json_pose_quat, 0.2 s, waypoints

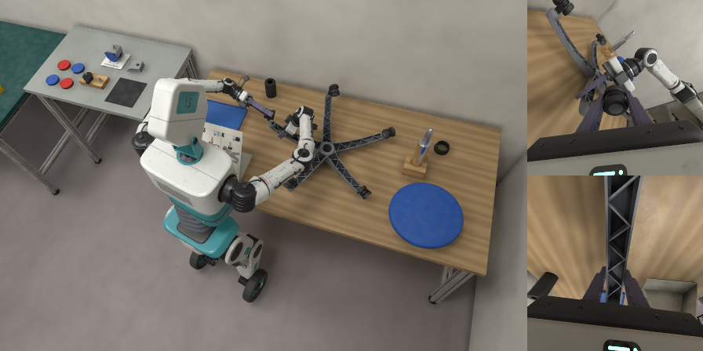R 592 -63 96, -3 50 -86, -100 -9 -2, 39. L 575 -12 231, 1 -95 -32, -41 -30 86, 49. Base. Camera -418 -763 1806, 38 33 -87, 53 -84 -9
{"right": {"position": [0.592, -0.063, 0.096], "rotation": [0.182, -0.714, 0.650, 0.188], "gripper": 0.039}, "left": {"position": [0.575, -0.012, 0.231], "rotation": [0.568, 0.796, -0.168, 0.125], "gripper": 0.049}, "base": [0.000, 0.000, 0.000]}

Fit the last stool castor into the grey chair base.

{"right": {"position": [0.591, -0.066, 0.095], "rotation": [0.178, -0.705, 0.659, 0.190], "gripper": 0.000}, "left": {"position": [0.580, -0.023, 0.225], "rotation": [0.572, 0.795, -0.161, 0.121], "gripper": 0.039}}
